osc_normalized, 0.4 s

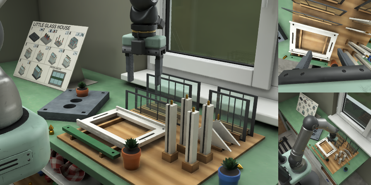R 474 13 966, 0 0 -100, 33 -94 0, 73. Camera -117 -582 1209, 66 68 -32, 72 -69 0

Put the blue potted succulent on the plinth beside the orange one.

[-0.075, -0.649, 0.063, 0.000, 0.003, 0.016, -0.30]
